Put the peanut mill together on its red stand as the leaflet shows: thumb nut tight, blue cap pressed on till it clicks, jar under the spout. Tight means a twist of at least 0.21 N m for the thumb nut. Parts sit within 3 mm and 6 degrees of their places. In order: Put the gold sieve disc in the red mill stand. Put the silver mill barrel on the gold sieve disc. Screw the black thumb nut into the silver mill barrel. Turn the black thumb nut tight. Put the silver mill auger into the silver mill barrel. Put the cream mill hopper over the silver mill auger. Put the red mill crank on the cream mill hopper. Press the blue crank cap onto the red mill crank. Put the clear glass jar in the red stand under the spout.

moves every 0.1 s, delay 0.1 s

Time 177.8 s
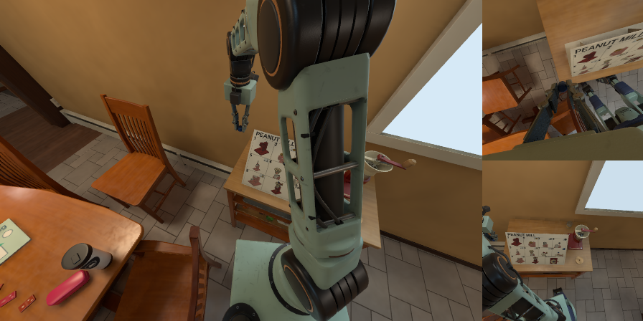C552 R499606383500600500592500461021e515510300 E505552

R540492491499501500500
R544497490
R546498490
R546499490
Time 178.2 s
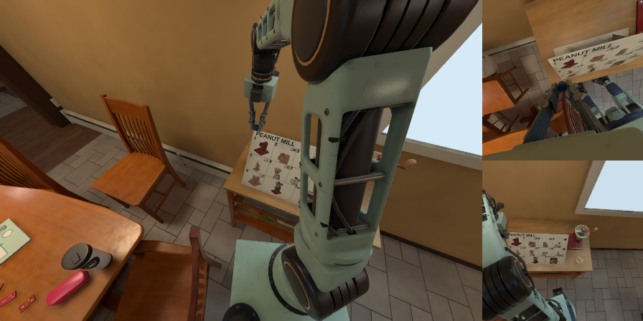C552 R515604379500600500592500460021e520507296 E505552

R545498490
R546498490
R546498489
R545499490
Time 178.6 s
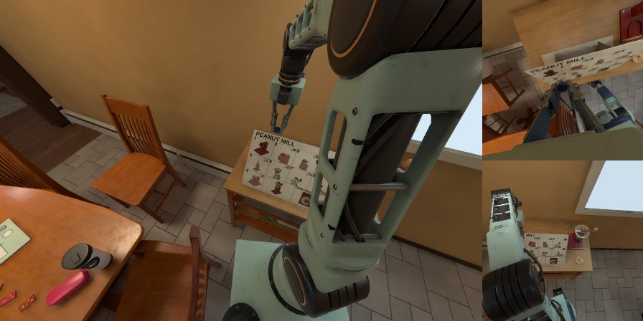C552 R537603374500600500592500460021e528504291 E505552

R545499490
R545498490
R546498490
R547498489
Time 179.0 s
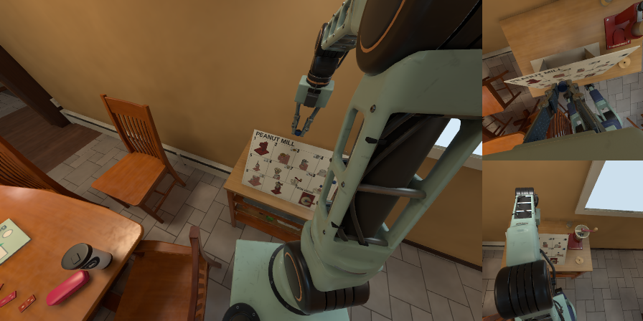C552 R555602370500600499592500460021e531504290 E505552

R546499489
R546499489
R545499490
R545499490
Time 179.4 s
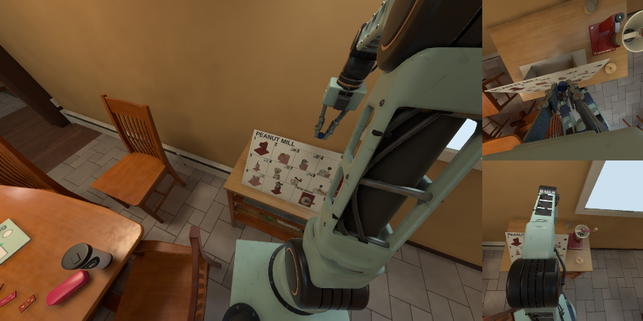C552 R575602365500600499592500461021e536504291 E505552

R545498489
R545497489
R544499489
R544499490
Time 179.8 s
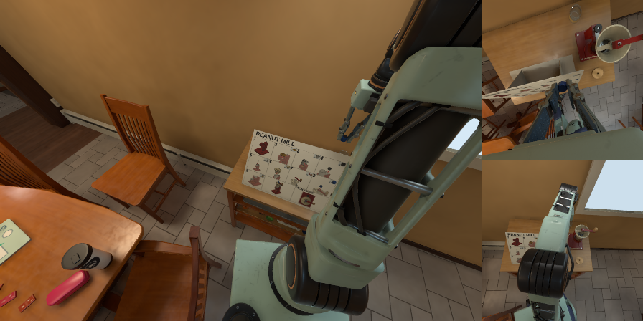C552 R594601360500600499592500461021e542506294 E505552

R545499490
R546498491e516509513
R545499492e518510515
R546500494e522513515
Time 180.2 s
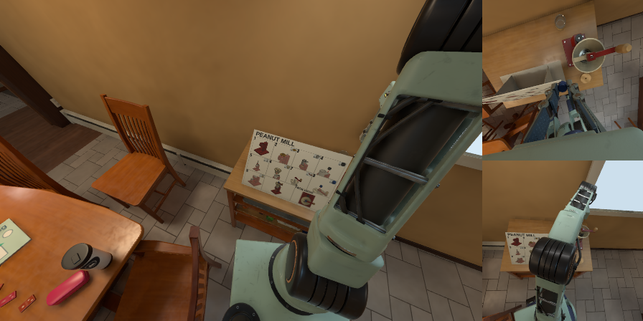C552 R614600356500600499592500460021e549509299 E505552

R546501497
R544503499
R534506501
R523510501
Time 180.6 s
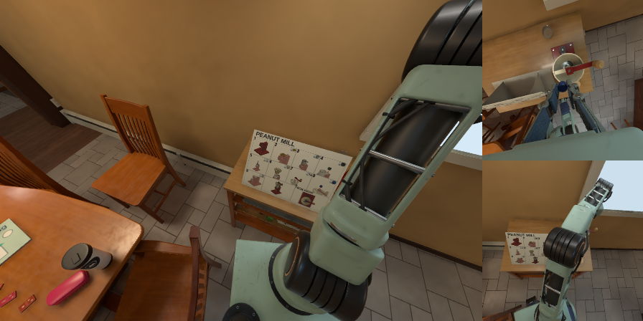C552 R633601354499600499592500460021e560516305 E505552

R512511500
R503510500
R500506500
hold
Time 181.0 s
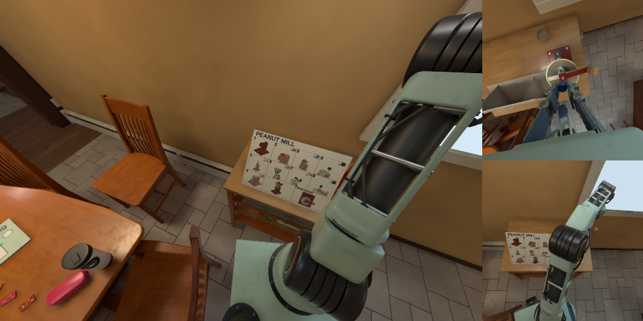C552 R638605355500600499592500460021e565520308 E505552

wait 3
R500501500
R500502500
R500503500
R500504500
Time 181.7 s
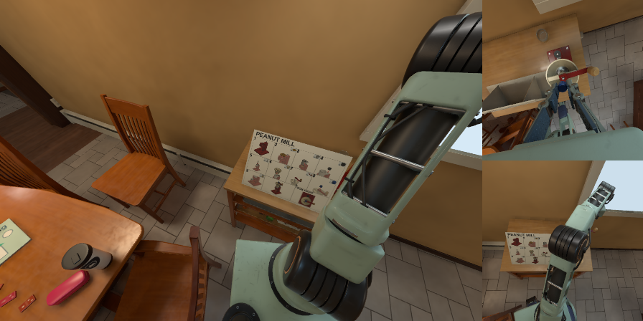C552 R638606355500600499592500460021e565520308 E505552

R500505499
R500506499
R500506500
R501505500
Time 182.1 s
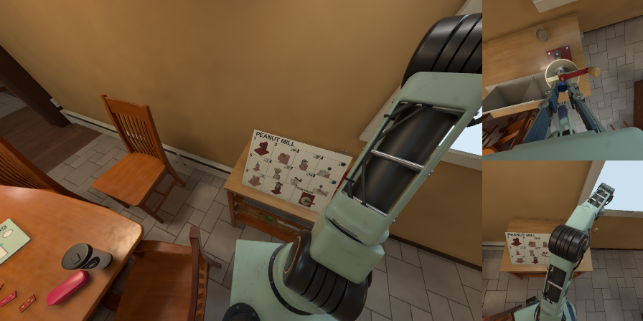C552 R638608354500600499592500460021e565520308 E505552

R501505500
R500506499
R500506499
R500505500
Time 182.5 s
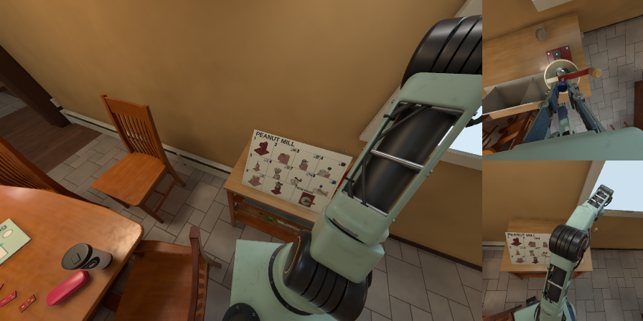C552 R638611354500600499592500460021e566521309 E505552

R500505500
R500506500
R500506501
R500506500
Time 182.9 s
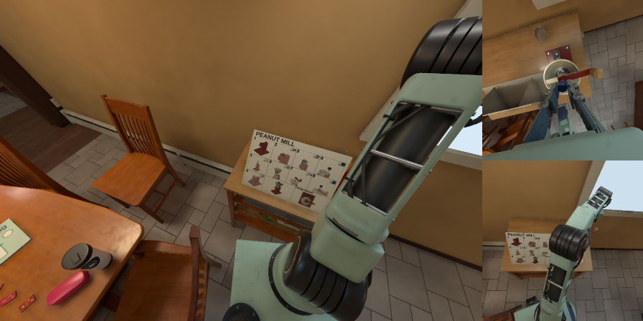C552 R638613354500600499592500460021e566521309 E505552

R500506500
R500506500
R500505500
R500505500
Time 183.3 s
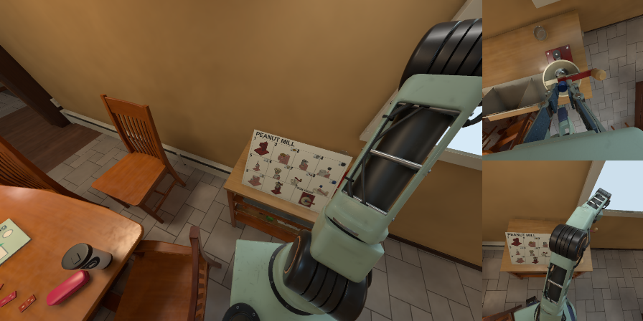C552 R638616354500600499592500460021e566522310 E505552

R500505500
R500505500
R500505500
R500505500
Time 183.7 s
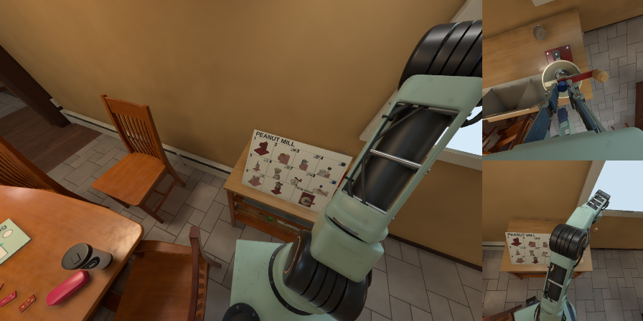C552 R638618354500600499592500460021e566522310 E505552

R500504500
R500505500
R500500500
hold
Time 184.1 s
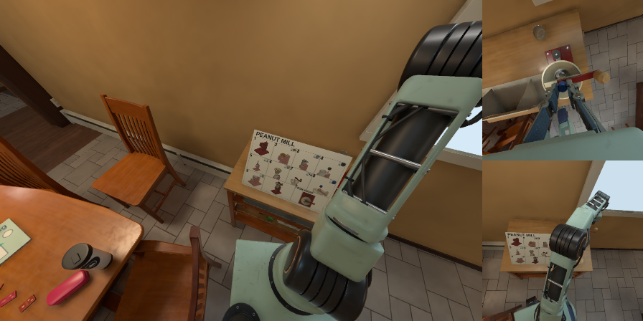C552 R638619355500600500592500460021e567523310 E505552

hold
hold
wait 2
R500501500
R500504500
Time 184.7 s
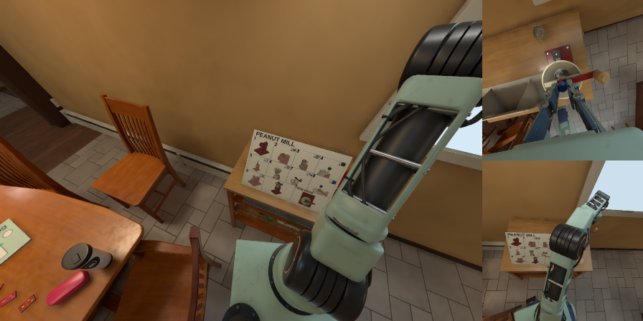C552 R638619354500600499592500460021e567522310 E505552

R499506501
R498508501
R498509500500500500500
R499509500
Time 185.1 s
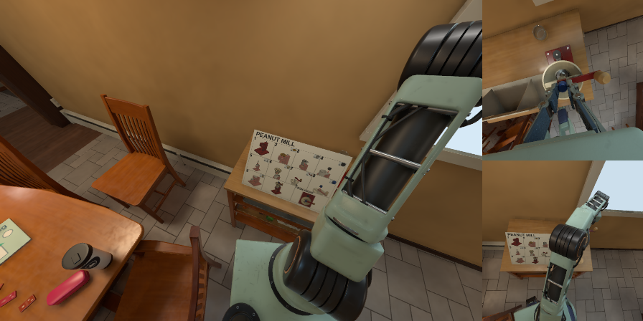C552 R638619355501600500592499460021e567522310 E505552

R499509500
R499510500
R499510500
hold
hold
R499511500
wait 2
R500504501
R499507500
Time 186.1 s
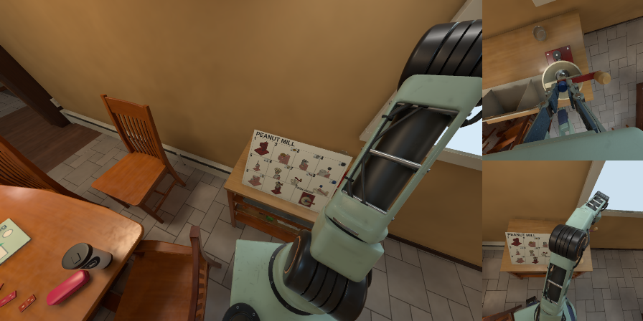C552 R638619355501600500592499460021e567522310 E505552

R498506500
R498505500
R498504500
hold
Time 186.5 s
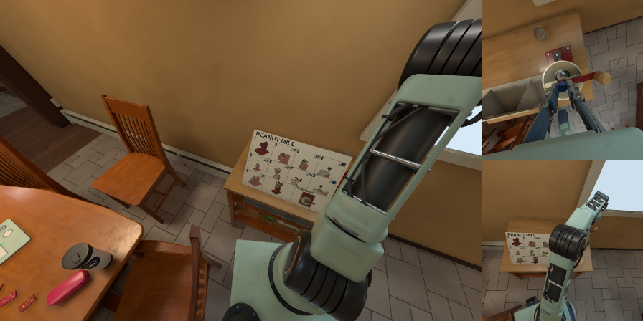C552 R638619355501600500592499460021e566522310 E505552

R499504500
hold
hold
hold
hold
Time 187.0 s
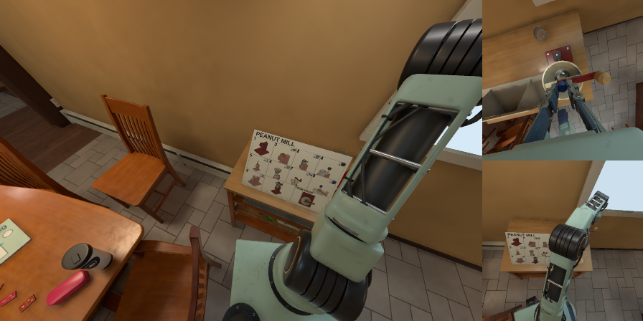C552 R637619355501600500592499460021e566522310 E505552

R499503500
R499501500
R499500500
R499499500
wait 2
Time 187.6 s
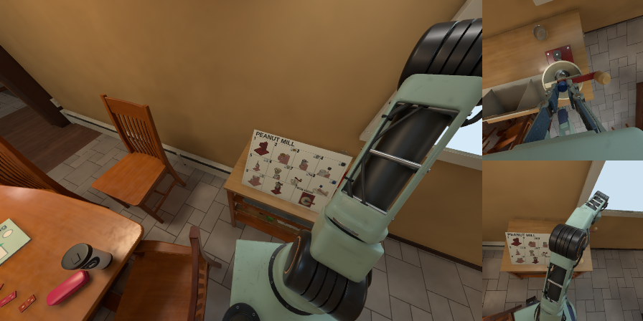C552 R637619355501600500592499460021e566522310 E505552

hold
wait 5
R500499500500500500515
hold
hold
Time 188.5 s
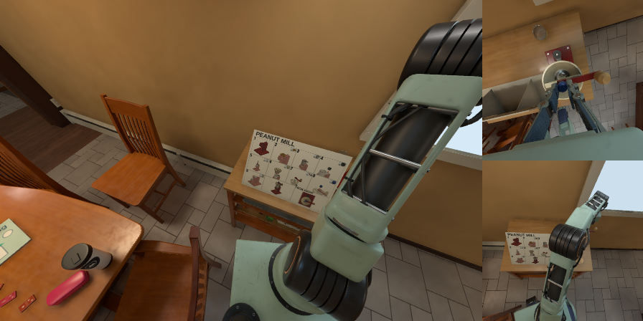C552 R637619355501600500592499460023e566522310 E505552

R500501499
hold
hold
hold
R500495500
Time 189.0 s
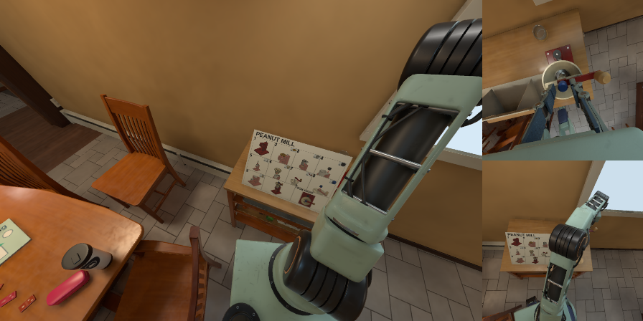C552 R637619355501600500592499460036e566522310 E505552

R500489500
R500482500
R499477500500499501500
R498475499
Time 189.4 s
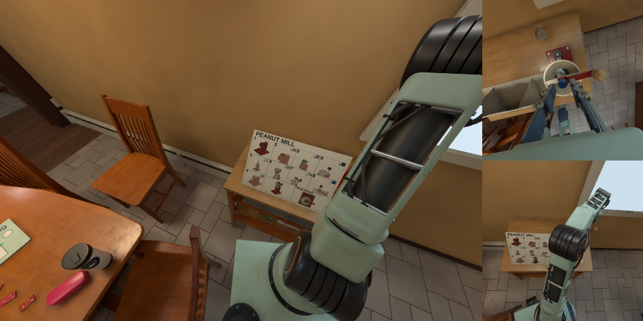C552 R637613355500600500592500461036e565521309 E505552

R497476497
R497482496
R498488497
hold
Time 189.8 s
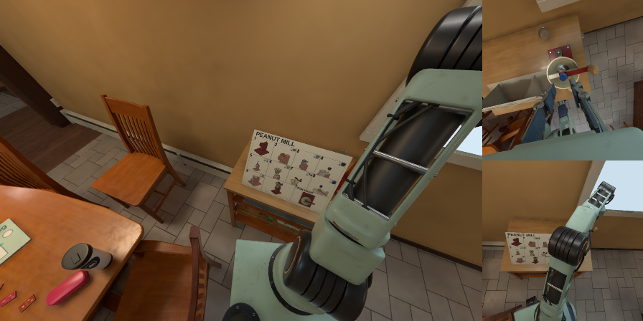C552 R636603353500600500592500461036e564518306 E505552

R500499500
hold
hold
R499500504500502499503
R497501509501504498505
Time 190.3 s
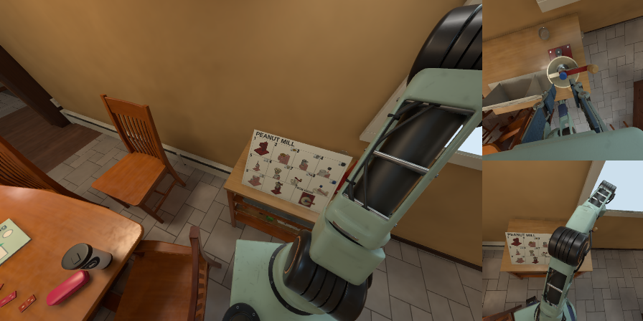C552 R636603353500600500592500461036e563518306 E505552

R494501515502507496500
R492501520503510495500
R491501527504512493500
R489501532504514492504
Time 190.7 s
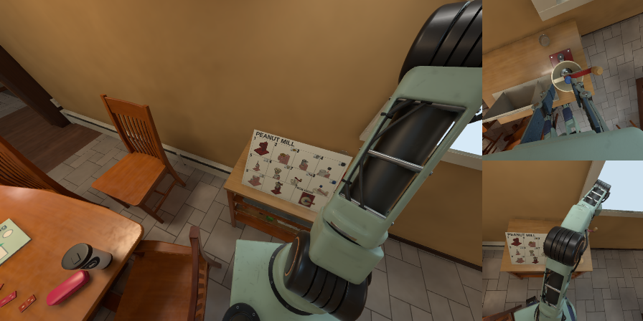C552 R634604359505600502588497452041e560517307 E505552

R488501534504514492500
R489502534505514492500
R490504532505515491500
R491507529505515491505
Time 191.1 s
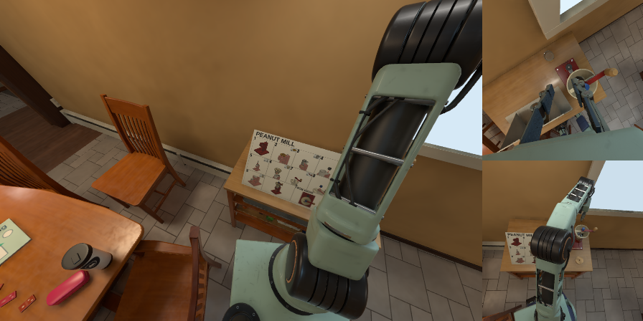C552 R628604375519598506572490432045e550519313 E505552

R493511525505515492500
R495516521505515492500
R497520517504515492500
R496523516504515491504
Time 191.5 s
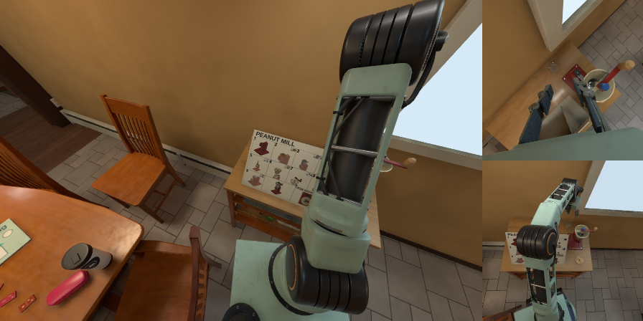C552 R626609385531595507556488418050e545521318 E505552

R497524516505515491500e476519522
R497524515505514491500
R497523515505514492500
R496523515505514492505
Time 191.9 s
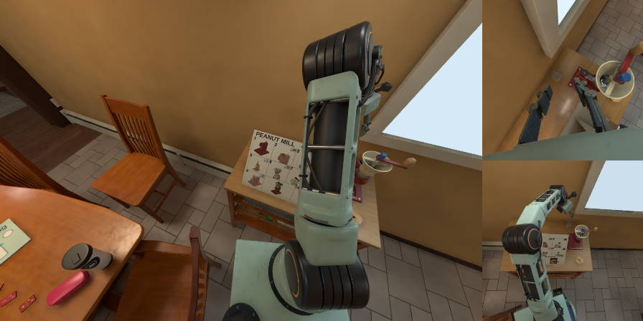C552 R624619391545589504534488407054e536530328 E505552

R496523515505515491500
R496524515505515491500
R497525515504514492500
R498527512504512493504
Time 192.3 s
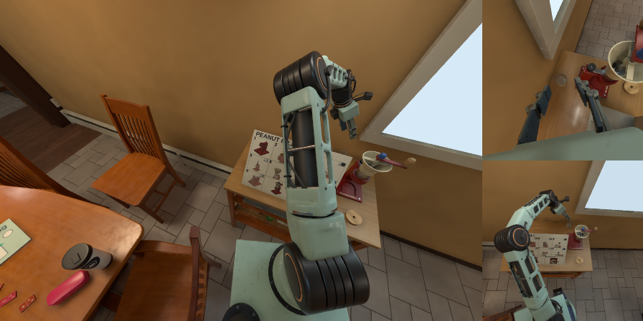C552 R623631399557582498509492401059e526548340 E505552

R498532509504510494500
R498535506503509495500
R498537504502507496500
R499538502502505496505
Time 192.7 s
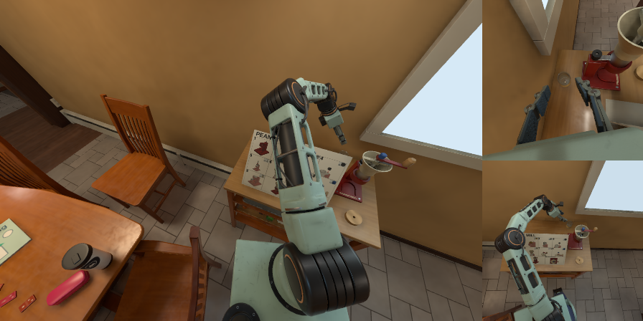C552 R622645403563577493492497400063e523564346 E505552

R503538501502504497500
R507536500502504498500
R511529499
R512522497500501499504
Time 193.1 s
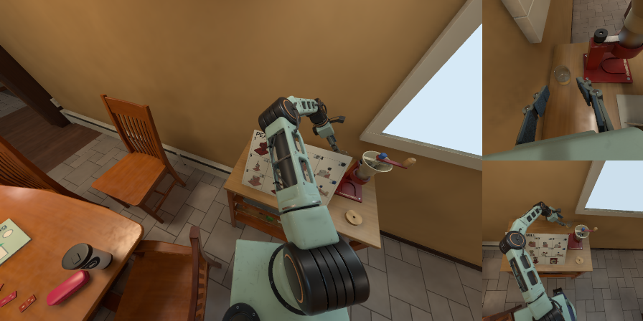C552 R623659403565575490486499401068e524574348 E505552

R510514497
R506508499
R503504499
R501501500
